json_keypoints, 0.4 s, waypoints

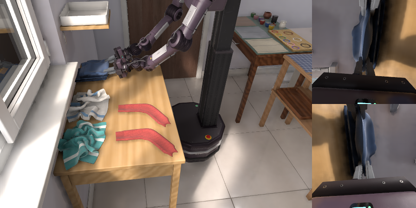R 628 -62 809, 94 19 -28, 29 0 96, 8. L 624 69 808, 94 -16 -29, -29 0 -96, 8. Base. Camera 447 1342 1577, -8 -77 -64, -99 10 0
{"right": {"points": [514.7, -84.1, 842.9, 623.5, -61.9, 795.3, 631.6, -61.8, 822.4]}, "left": {"points": [510.8, 88.2, 842.9, 620.1, 69.0, 795.2, 628.1, 69.0, 821.7]}, "base": [0.0, 0.0, 0.000]}

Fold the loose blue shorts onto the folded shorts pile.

{"right": {"points": [525.1, -82.5, 843.2, 634.4, -60.5, 797.0, 641.6, -60.4, 820.9]}, "left": {"points": [521.0, 88.9, 842.2, 630.5, 69.8, 795.3, 638.0, 69.8, 819.9]}, "base": [0.0, 0.1, 0.000]}
